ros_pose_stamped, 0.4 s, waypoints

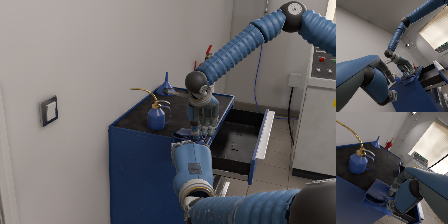R 731 -320 194, 0 -7 -100, -5 -100 7, 18, tips 27 53 198, 37 97 200, 7 96 199, -22 97 194. L 649 75 247, 32 -70 -64, -27 58 -77, 35, tips 26 -45 198, 37 -105 200, 7 -105 199, -22 -106 194. Camera 411 1042 840, 30 -88 -37, -94 -33 4
right_pose: {position: {x: 0.7315, y: -0.3203, z: 0.1945}, orientation: {x: 0.999, y: -0.023, z: -0.001, w: 0.036}}
right_gripper: {position: 0.0177}
right_thumb: {thumb_x: 0.0268, thumb_y: 0.0530, thumb_z: 0.1980}
right_index: {index_x: 0.0371, index_y: 0.0970, index_z: 0.1995}
right_middle: {middle_x: 0.0069, middle_y: 0.0962, middle_z: 0.1994}
right_ring: {ring_x: -0.0222, ring_y: 0.0966, ring_z: 0.1939}
left_pose: {position: {x: 0.6495, y: 0.0751, z: 0.2468}, orientation: {x: -0.195, y: 0.884, z: -0.415, w: 0.092}}
left_gripper: {position: 0.0345}
left_thumb: {thumb_x: 0.0262, thumb_y: -0.0446, thumb_z: 0.1979}
left_index: {index_x: 0.0369, index_y: -0.1049, index_z: 0.2000}
left_middle: {middle_x: 0.0070, middle_y: -0.1052, middle_z: 0.1992}
left_ring: {ring_x: -0.0220, ring_y: -0.1056, ring_z: 0.1941}

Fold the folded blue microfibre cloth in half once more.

right_pose: {position: {x: 0.7317, y: -0.3176, z: 0.1933}, orientation: {x: 0.999, y: -0.023, z: -0.001, w: 0.036}}
right_gripper: {position: 0.0045}
right_thumb: {thumb_x: 0.0259, thumb_y: 0.0593, thumb_z: 0.1981}
right_index: {index_x: 0.0371, index_y: 0.0894, index_z: 0.1996}
right_middle: {middle_x: 0.0069, middle_y: 0.0878, middle_z: 0.1995}
right_ring: {ring_x: -0.0222, ring_y: 0.0865, ring_z: 0.1939}
left_pose: {position: {x: 0.6496, y: 0.0752, z: 0.2468}, orientation: {x: -0.195, y: 0.884, z: -0.415, w: 0.092}}
left_gripper: {position: 0.0342}
left_thumb: {thumb_x: 0.0263, thumb_y: -0.0446, thumb_z: 0.1979}
left_index: {index_x: 0.0369, index_y: -0.1052, index_z: 0.2000}
